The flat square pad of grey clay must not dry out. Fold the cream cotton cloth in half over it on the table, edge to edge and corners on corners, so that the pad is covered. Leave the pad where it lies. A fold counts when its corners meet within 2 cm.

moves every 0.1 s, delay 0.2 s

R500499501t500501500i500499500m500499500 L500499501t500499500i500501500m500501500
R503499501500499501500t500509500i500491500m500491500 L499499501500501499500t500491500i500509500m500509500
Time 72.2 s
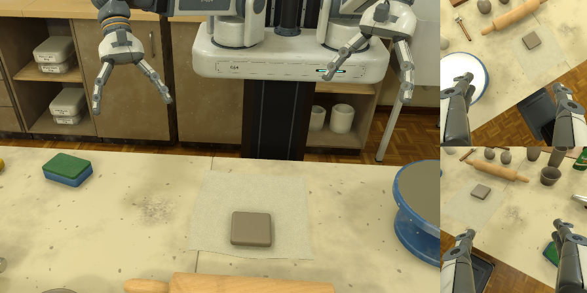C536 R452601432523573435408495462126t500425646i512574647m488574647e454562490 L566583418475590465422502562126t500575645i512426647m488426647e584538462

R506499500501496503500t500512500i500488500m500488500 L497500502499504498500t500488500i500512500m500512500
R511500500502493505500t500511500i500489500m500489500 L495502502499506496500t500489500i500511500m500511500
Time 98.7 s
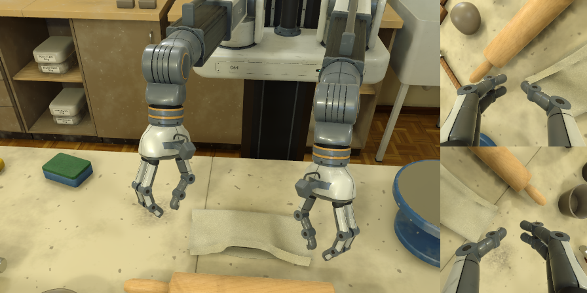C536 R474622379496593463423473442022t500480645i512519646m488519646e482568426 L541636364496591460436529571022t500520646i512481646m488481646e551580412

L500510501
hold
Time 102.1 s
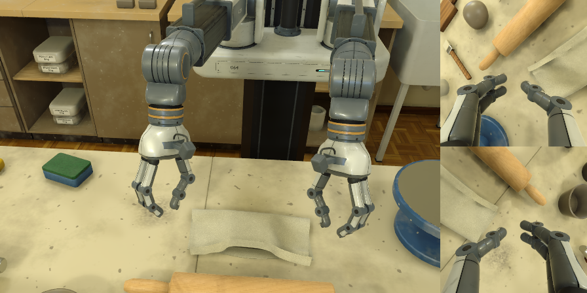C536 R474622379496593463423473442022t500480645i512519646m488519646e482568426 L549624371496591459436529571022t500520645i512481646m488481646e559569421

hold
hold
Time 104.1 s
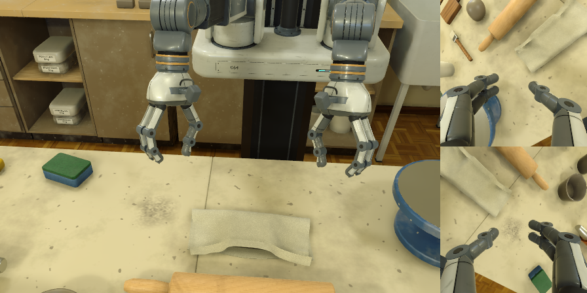C536 R476608400496593463423473442049t500466646i512533647m488533647e484557447 L551610392496591459436529571049t500534646i512467647m488467646e561558441

hold
hold
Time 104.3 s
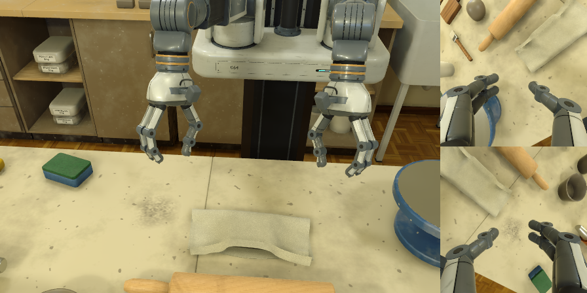C536 R476608400496593463423473442049t500466646i512533647m488533647e484557447 L551610392496591459436529571049t500534646i512467647m488467646e561558441

hold
hold
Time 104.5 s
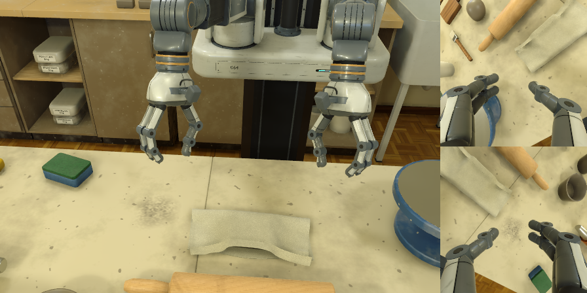C536 R476608400496593463423473442049t500466646i512533647m488533647e484557447 L551610392496591459436529571049t500534646i512467647m488467646e561558441

done
